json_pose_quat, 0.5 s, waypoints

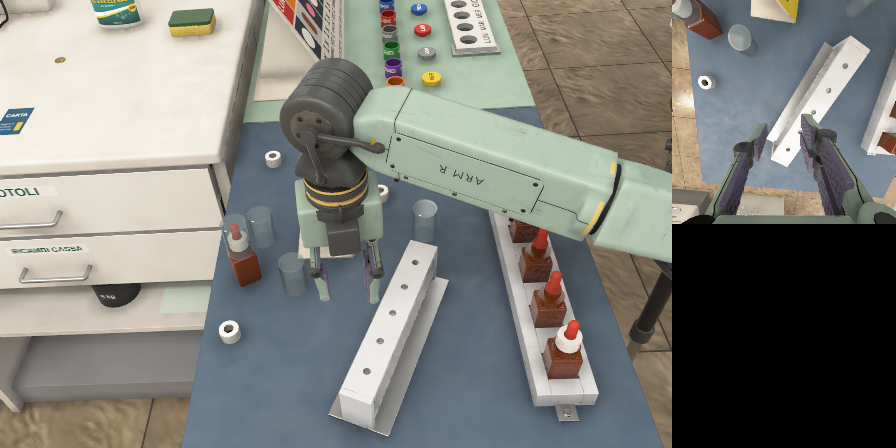R 725 180 149, -1 0 -100, -99 -10 1, 42. Base. Camera 697 639 715, 5 -70 -71, -100 1 -8
{"arm": {"position": [0.725, 0.180, 0.149], "rotation": [0.001, 0.743, -0.670, -0.003], "gripper": 0.042}, "base": [0.000, 0.000, 0.000]}

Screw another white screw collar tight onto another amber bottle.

{"arm": {"position": [0.818, 0.158, 0.129], "rotation": [-0.002, 0.903, -0.430, 0.000]}}
